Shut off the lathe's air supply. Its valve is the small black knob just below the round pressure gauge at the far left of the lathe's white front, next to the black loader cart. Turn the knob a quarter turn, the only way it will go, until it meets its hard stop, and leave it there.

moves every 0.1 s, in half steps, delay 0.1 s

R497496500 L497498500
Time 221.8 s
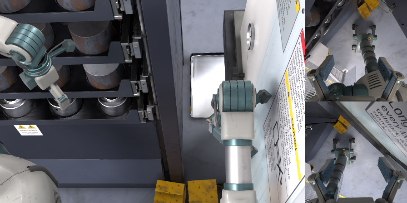C559 R526755369500600500567500426096e515732296 L415752407500600500567500426096e339692433

B497503506
B490511520
R493496499 B482521538
B476528551
L478498509 B472531557
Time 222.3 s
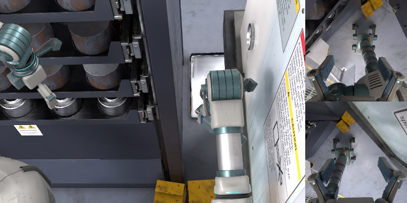C559 R513756382499600500574501433096e508732311 L399752409499600500574501433096e318693428

B473531555
B478525546
B486515530
hold
hold
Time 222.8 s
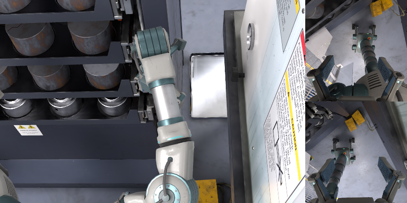C559 R485754403501600499583499444096e495732328 L368752414501600499583499444096e292692419

hold
hold
hold
hold
hold
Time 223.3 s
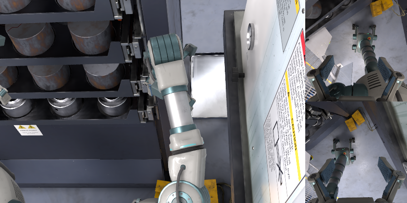C559 R490756400499600500583501444096e496732327 L373752411499600500583501444096e293692418

hold
hold
hold
R501504502504512505467e499498496 B500500500
R500512510510528510500e502496489
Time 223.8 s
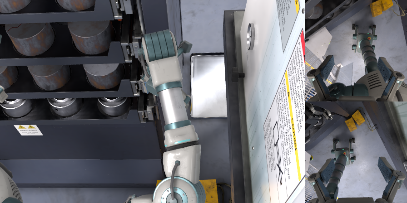C559 R488756402499600501581502441095e495732328 L372752412500600500583500444096e292692419

R500516517516544515500e507506482 L497498500
R501518522519554519500e510518480
R504524526520562520500e512524479
R507524530522568523500
R506522528522568526500
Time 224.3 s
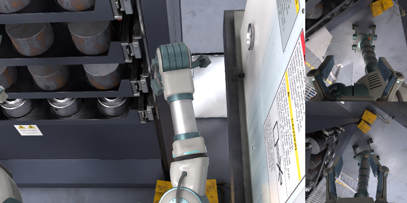C559 R490762409487597522538525411063e498736321 L372752412500600500583500444096e292692419

R506520528520568527500
R507520530521568532500
R506520528520568535500
R507518527518564539500
R507518527519562543500
